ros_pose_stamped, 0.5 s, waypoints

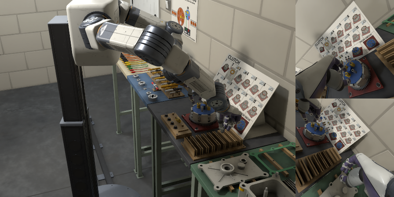R 567 -296 1022, 0 0 -100, 71 70 1, 10, tips 15 34 124, 23 59 125, 6 59 126, -10 40 66, -21 39 59. L 489 -7 1000, 10 14 -98, -87 -46 -16, 12, tips 15 -27 125, 15 -66 126, 7 -43 74, -10 -41 65, -22 -40 59. Base. Camera 291 -1412 1746, -2 89 -46, 100 1 -2
right_pose: {position: {x: 0.5668, y: -0.2964, z: 1.0218}, orientation: {x: 0.388, y: 0.922, z: 0.003, w: 0.001}}
right_gripper: {position: 0.0100}
right_thumb: {thumb_x: 0.0153, thumb_y: 0.0342, thumb_z: 0.1244}
right_index: {index_x: 0.0232, index_y: 0.0592, index_z: 0.1250}
right_middle: {middle_x: 0.0060, middle_y: 0.0593, middle_z: 0.1256}
right_ring: {ring_x: -0.0101, ring_y: 0.0400, ring_z: 0.0660}
right_little: {little_x: -0.0214, little_y: 0.0392, little_z: 0.0593}
left_pose: {position: {x: 0.4893, y: -0.0072, z: 0.9999}, orientation: {x: -0.855, y: 0.511, z: -0.008, w: 0.088}}
left_gripper: {position: 0.0125}
left_thumb: {thumb_x: 0.0154, thumb_y: -0.0274, thumb_z: 0.1247}
left_index: {index_x: 0.0150, index_y: -0.0663, index_z: 0.1255}
left_middle: {middle_x: 0.0065, middle_y: -0.0434, middle_z: 0.0738}
left_ring: {ring_x: -0.0103, ring_y: -0.0412, ring_z: 0.0648}
left_little: {little_x: -0.0215, little_y: -0.0400, little_z: 0.0586}
base: {forward: 0.0000, left: 0.0000, turn_left: 0.000}

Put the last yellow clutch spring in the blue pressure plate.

right_pose: {position: {x: 0.5668, y: -0.2965, z: 1.0215}, orientation: {x: 0.388, y: 0.922, z: 0.003, w: 0.002}}
right_thumb: {thumb_x: 0.0161, thumb_y: 0.0347, thumb_z: 0.1244}
right_ring: {ring_x: -0.0101, ring_y: 0.0400, ring_z: 0.0655}
right_little: {little_x: -0.0207, little_y: 0.0393, little_z: 0.0588}
left_pose: {position: {x: 0.4336, y: -0.0212, z: 0.9837}, orientation: {x: -0.663, y: 0.728, z: -0.015, w: 0.173}}
left_gripper: {position: 0.0128}
left_thumb: {thumb_x: 0.0154, thumb_y: -0.0271, thumb_z: 0.1247}
left_index: {index_x: 0.0148, index_y: -0.0661, index_z: 0.1255}
left_middle: {middle_x: 0.0065, middle_y: -0.0435, middle_z: 0.0741}
left_ring: {ring_x: -0.0103, ring_y: -0.0402, ring_z: 0.0655}
left_little: {little_x: -0.0215, little_y: -0.0390, little_z: 0.0596}
